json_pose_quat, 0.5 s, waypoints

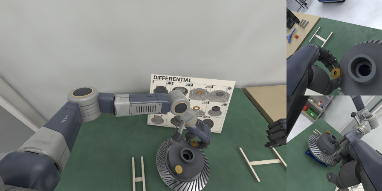R 325 -454 227, -5 33 -94, -17 93 33, 5, tips 15 32 124, 16 61 125, 7 43 74, -10 41 66, -21 39 60. L 347 -200 156, 0 0 -100, 30 95 0, 19, tips 15 -30 124, 24 -64 124, 5 -63 125, -10 -43 56, -22 -42 51. Base. Camera 112 1 704, 67 4 -74, 5 -100 0
{"right": {"position": [0.325, -0.454, 0.227], "rotation": [0.009, 0.086, -0.982, -0.169], "gripper": 0.005, "thumb": [0.015, 0.032, 0.124], "index": [0.016, 0.061, 0.125], "middle": [0.007, 0.043, 0.074], "ring": [-0.010, 0.041, 0.066], "little": [-0.021, 0.039, 0.060]}, "left": {"position": [0.347, -0.200, 0.156], "rotation": [0.001, 0.151, 0.989, 0.000], "gripper": 0.019, "thumb": [0.015, -0.030, 0.124], "index": [0.024, -0.064, 0.124], "middle": [0.005, -0.063, 0.125], "ring": [-0.010, -0.043, 0.056], "little": [-0.022, -0.042, 0.051]}, "base": [0.000, 0.000, 0.000]}

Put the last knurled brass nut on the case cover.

{"right": {"index": [0.015, 0.061, 0.125], "middle": [0.007, 0.043, 0.075]}, "left": {"position": [0.347, -0.201, 0.155], "rotation": [0.002, 0.595, 0.804, 0.003], "gripper": 0.003, "thumb": [0.017, -0.063, 0.110], "index": [0.021, -0.047, 0.118], "middle": [0.005, -0.046, 0.117], "ring": [-0.010, -0.042, 0.056], "little": [-0.021, -0.041, 0.051]}}
